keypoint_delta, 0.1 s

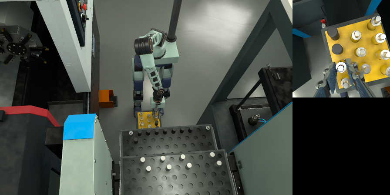R 139 1651 717, 2 97 -26, -100 0 -8, 24. Base. Camera 1723, 3 88 47, 100 -4 0

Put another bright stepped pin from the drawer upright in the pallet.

R499503501490500498509500500 B500500500
